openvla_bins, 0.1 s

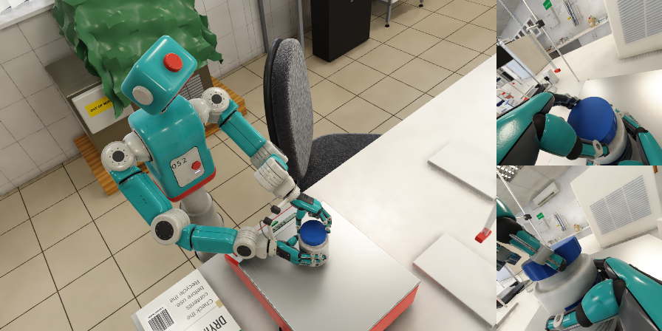R 158 187 929, 91 -31 28, 41 61 -67, 63, tips 11 -8 81, 15 77 79, 2 67 82, -9 67 80, -18 68 68. L 151 148 896, 18 91 38, -96 8 26, 54, tips 11 1 82, 15 -65 83, 3 -61 83, -6 -28 37, -15 -27 33. Camera 1001, -16 -68 -72

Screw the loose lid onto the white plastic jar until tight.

128 128 128 128 128 128 223 128 128 128 128 128 128 128 128 128 128 128 128 128 128 128 128 128 128 131 142 142 159 128 128 128 128 128 128 128 128 128 128 128 128 128 128 128
